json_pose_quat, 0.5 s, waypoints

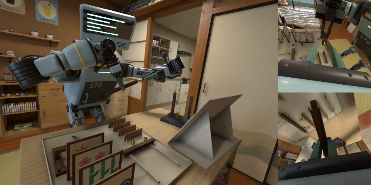R 462 -97 247, 20 38 -90, -87 48 0, 17. L 522 10 305, -44 -79 -42, -87 49 1, 40. Base. Camera 957 -531 360, -64 74 -19, 74 67 9
{"right": {"position": [0.462, -0.097, 0.247], "rotation": [0.188, -0.495, 0.841, 0.113], "gripper": 0.017}, "left": {"position": [0.522, 0.010, 0.305], "rotation": [0.466, 0.429, -0.726, 0.270], "gripper": 0.040}, "base": [0.000, 0.000, 0.000]}

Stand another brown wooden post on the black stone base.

{"right": {"position": [0.463, -0.098, 0.247], "rotation": [0.188, -0.495, 0.840, 0.113], "gripper": 0.000}, "left": {"position": [0.488, -0.050, 0.274], "rotation": [0.463, 0.426, -0.728, 0.272]}}
